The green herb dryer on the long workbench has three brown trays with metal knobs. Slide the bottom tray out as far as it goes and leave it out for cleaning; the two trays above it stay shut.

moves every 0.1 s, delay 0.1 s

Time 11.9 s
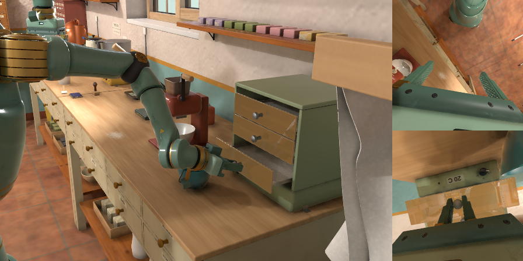C521 R533625508581537545452500588021e457558529 L383561575500600500404500529110e310503572

hold
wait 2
R498498498
R496498497
R494498496500499500500
R493498496
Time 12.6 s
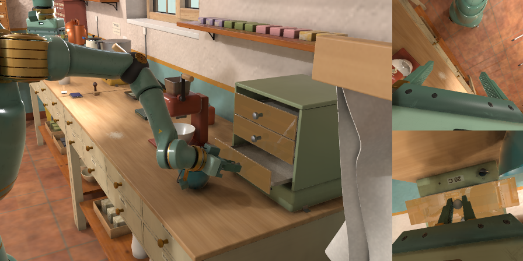C521 R532625507581537545452500588021e457558529 L383561575500600500404500529110e310503572

R494498496
R494498496
R494498496
R494498496
R494498496500499501500
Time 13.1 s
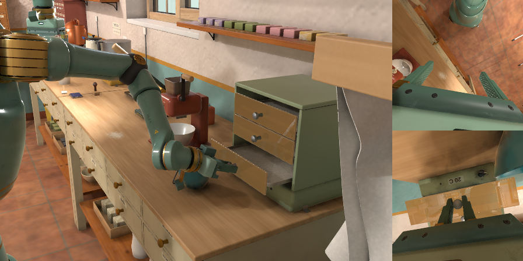C521 R529625506581537545452500588021e456559530 L383561575500600500404500529110e310503572

R494498496
R494498496
R494498496
R493498496
R494498496
